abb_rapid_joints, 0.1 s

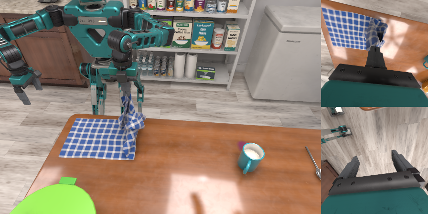R joints 85 42 -81 93 86 -96 141, 490 -200 145, 0 0 -100, 100 0 0, 94. L joints 96 36 -77 66 88 -107 30, 558 268 252, 0 0 -100, 0 100 0, 3. Torso joints 135. Camera 1163 449 761, -72 -6 -69, -9 100 1
T_ROB_R: MoveAbsJ [84.6,41.8,-80.5,93.1,86.1,-96.1,140.7], vmax, fine, tool0;
T_ROB_R: g_MoveTo 94.0;
T_ROB_L: MoveAbsJ [96.1,36.5,-77.0,66.1,87.9,-107.0,29.9], vmax, fine, tool0;
T_ROB_L: g_MoveTo 2.8;
Set_torso [135.1];

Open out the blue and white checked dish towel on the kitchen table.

T_ROB_R: MoveAbsJ [84.4,38.9,-80.7,91.5,85.8,-96.1,141.9], vmax, fine, tool0;
T_ROB_R: g_MoveTo 87.0;
T_ROB_L: MoveAbsJ [96.3,37.8,-76.9,65.1,87.0,-107.6,34.0], vmax, fine, tool0;
T_ROB_L: g_MoveTo 5.4;
